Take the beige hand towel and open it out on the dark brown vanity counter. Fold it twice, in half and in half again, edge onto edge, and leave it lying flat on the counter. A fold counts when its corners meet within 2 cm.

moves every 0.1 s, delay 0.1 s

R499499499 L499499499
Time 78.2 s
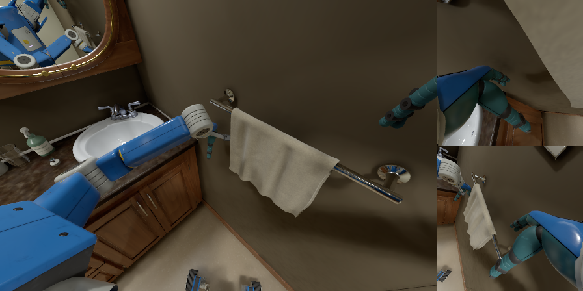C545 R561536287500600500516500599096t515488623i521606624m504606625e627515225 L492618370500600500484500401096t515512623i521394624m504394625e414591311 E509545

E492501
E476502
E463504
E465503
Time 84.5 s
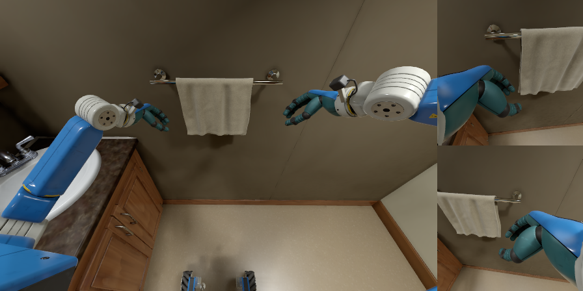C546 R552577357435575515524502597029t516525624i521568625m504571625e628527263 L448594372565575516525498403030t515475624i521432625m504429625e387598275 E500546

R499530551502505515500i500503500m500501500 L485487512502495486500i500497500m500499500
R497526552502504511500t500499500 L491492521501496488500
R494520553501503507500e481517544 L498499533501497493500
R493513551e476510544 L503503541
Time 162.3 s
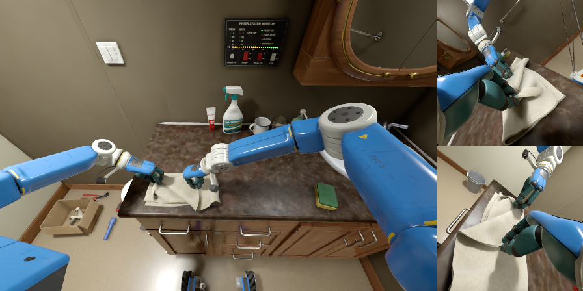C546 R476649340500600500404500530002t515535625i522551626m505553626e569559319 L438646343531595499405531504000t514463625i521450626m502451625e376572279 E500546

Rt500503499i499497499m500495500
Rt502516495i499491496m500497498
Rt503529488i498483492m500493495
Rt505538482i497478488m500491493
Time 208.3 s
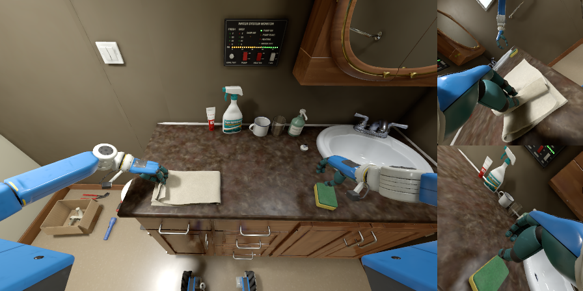C546 R594626335498599517484483597032t515523625i521571625m504570626e633534245 L443645343535594502407535494000t515465625i522451625m502452625e375577274 E500546

hold
Lt504469486i496520490m503507495
Lt502486495i498504497m502497499
Lt500505500i500487501m500487500
Lt500513500i500485499m500483500
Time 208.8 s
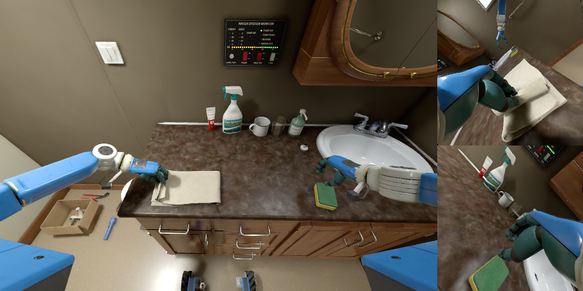C546 R594626335498599517484483597032t515523625i521571625m504570626e633534245 L443645343535594503407535494000t515464624i522449626m504449625e375577274 E500546

Lt500515500i499480499m500484500
Li499486499m501487500
Lt500504500i499493501m500493501
hold
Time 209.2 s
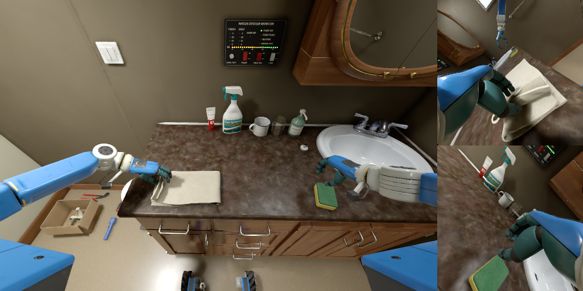C546 R594626335498599517484483597032t515523625i521571625m504570626e633534245 L443645343535594503407535494032t515477624i521429625m504431625e375577274 E500546

Lt500499500i500501500
hold
Lm500501500
hold
L498498499
L495496499
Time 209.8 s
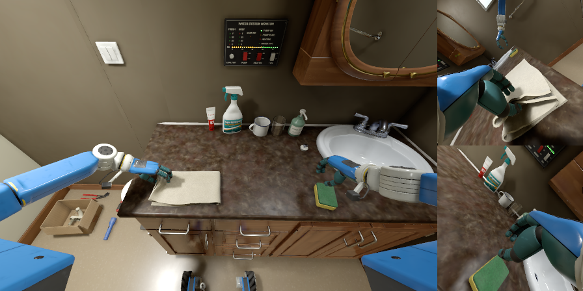C546 R594626335498599517484483597032t515523625i521571625m504570626e633534245 L443645343535594503407535494032t515477624i521430625m504430626e375577274 E500546

L491492500
L486488500
L484482503
L485477508
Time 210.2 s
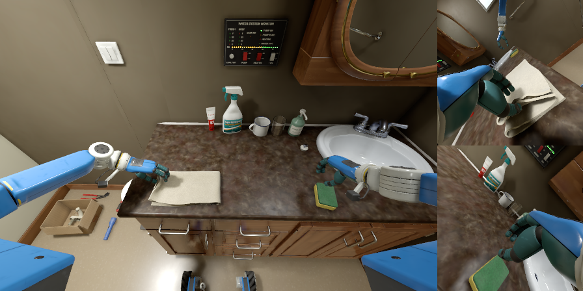C546 R594626335498599517484483597032t515523625i521571625m504570626e632534245 L439643344535594503407535494032t515477624i521430625m504430626e374576273 E500546

L489471515
L493467520
L496470519e504489515
L497477515e504492513
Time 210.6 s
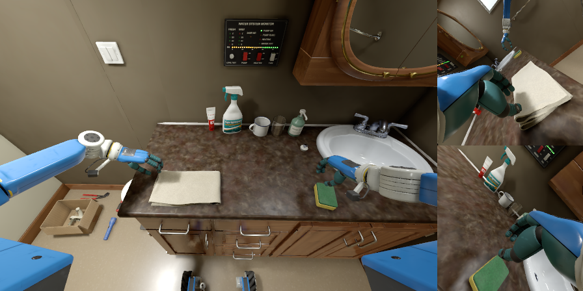C546 R594626335498599517484483597032t515523625i521571625m504570626e633534245 L435631350535594503407535494032t515477624i521430625m504430626e374571277 E500546

L498486508e503495509
L499493503
L500497500
hold
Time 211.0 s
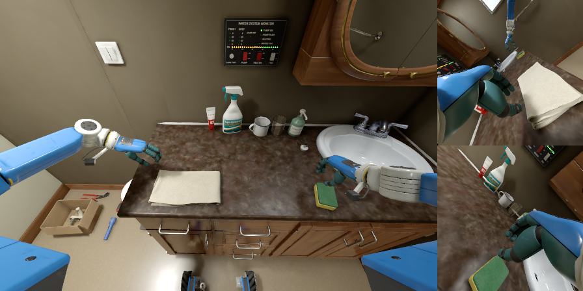C546 R594626335498599517484483597032t515523625i521571625m504570626e633534245 L434627353535594502407535494032t515477624i521430625m504430626e374569278 E500546

hold
L505505501499500503500
L511513503499499508500
L519524506499498513500
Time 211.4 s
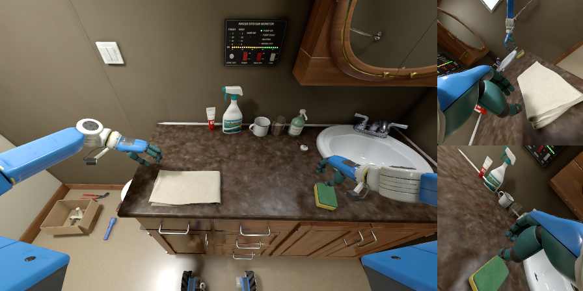C546 R594626335498599517484483597032t515523625i521571625m504570626e633534245 L435628354533594502406533494032t515477624i521430625m504430626e375569279 E500546

L523530507499498516500
L521532506499499515500
L515529504499499511500e513504517
L507526502500499506500
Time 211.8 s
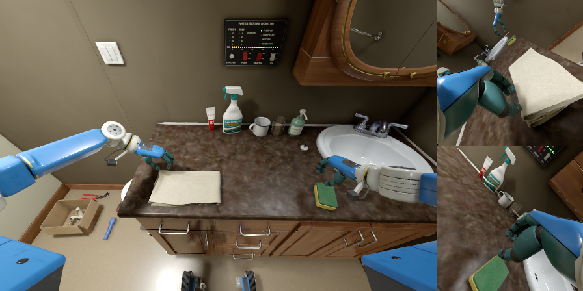C546 R594627335498599517484483597032t515523625i521571625m504570626e632534245 L442640356514599501401514492032t515477624i521429625m504430626e379571285 E500546

L502523500
L499518499
L499513498
hold
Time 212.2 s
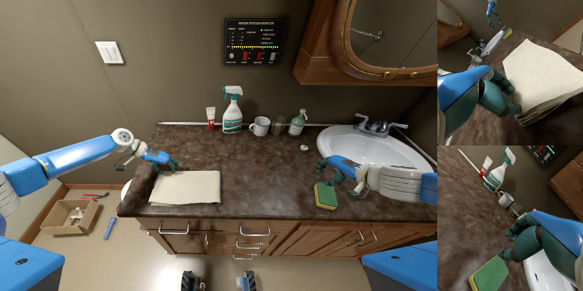C546 R594626335498599517484483597032t515523625i521571625m504570626e632533245 L443649357511599501401511491032t515477624i521429625m504430626e383574288 E500546

L500502499
hold
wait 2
L498492498t501500501
L496484498
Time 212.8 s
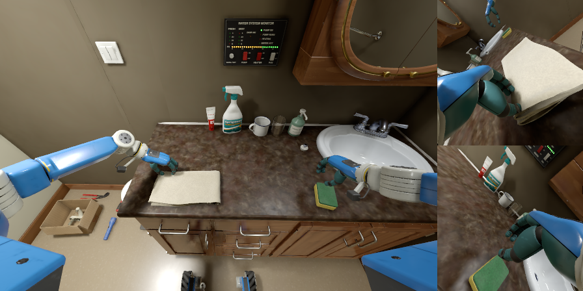C546 R594626335498599517484483597032t515523625i521571625m504570626e632533245 L443650357511599501401511491032t515477624i521430625m504430626e383575288 E500546

L493471497
L490462496e488476493
L482457494500498500500
L474458492500494500500
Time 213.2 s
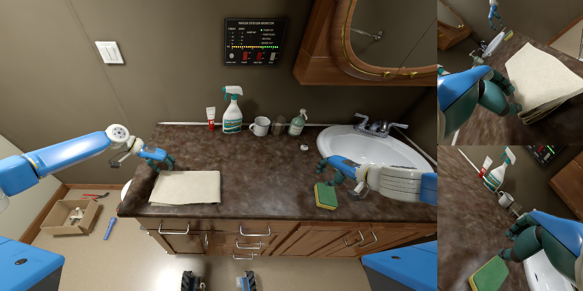C546 R594626335498599517484483597032t515523625i521571625m504570626e632533245 L441641356511599501401511491032t515477625i521430625m504430626e380570286 E500546

L463463489500490499500
L454467486500486498500
L449470485500484498500
L449472485500484499500
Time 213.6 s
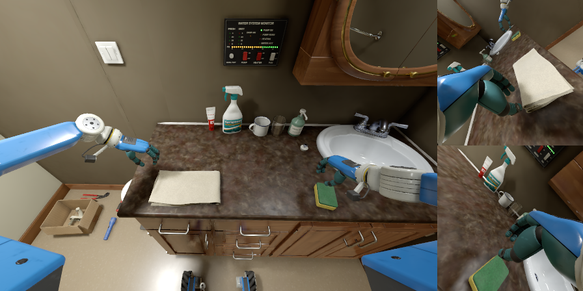C546 R594626335497599517484483597032t515523625i521571625m504570626e632534245 L428626353511599503403512479032t515477625i521430625m504430626e371559275 E500546

L450473485500484499500e487468463
L454475486501485499500e491469468
L464480489501489499500
L476486492500493499500
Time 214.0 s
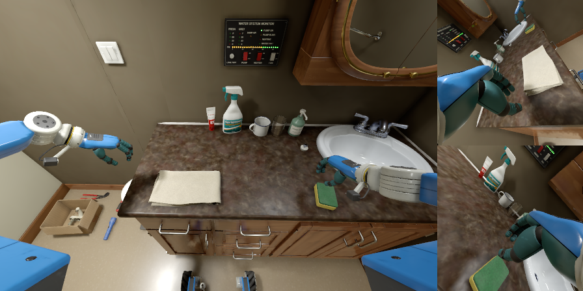C546 R594626335498599517484483597032t515523625i521571625m504570626e633534245 L408616348512599506410513458032t515477625i521430625m504430626e366547261 E500546

L488492496
L495496499500498500500
hold
hold
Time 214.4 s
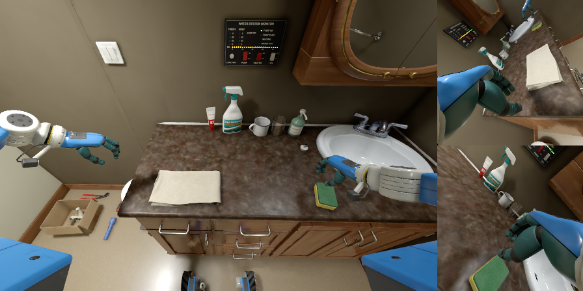C546 R594626335498599517484483597032t515523625i521571625m504570626e633534245 L402613346513599507413514452032t515477625i521430625m504430626e365543257 E500546

hold
hold
hold
hold
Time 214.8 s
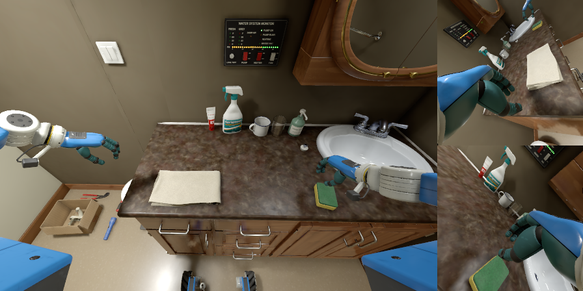C546 R594626335498599517484483597032t515523625i521571625m504570626e633534245 L402613346512599507414514452032t515477625i521430625m504430626e365543257 E500546

hold
hold
hold
hold
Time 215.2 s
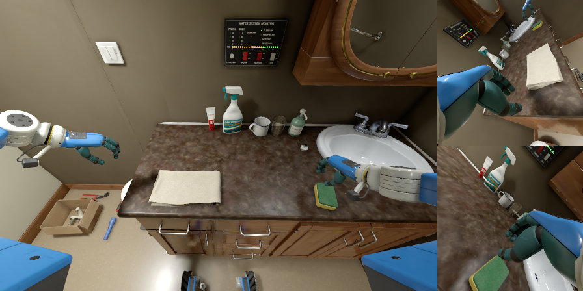C546 R594626335498599517484483597032t515523625i521571625m504570626e633534245 L402613346512599507413514452032t515477625i521430625m504430626e365543257 E500546

done
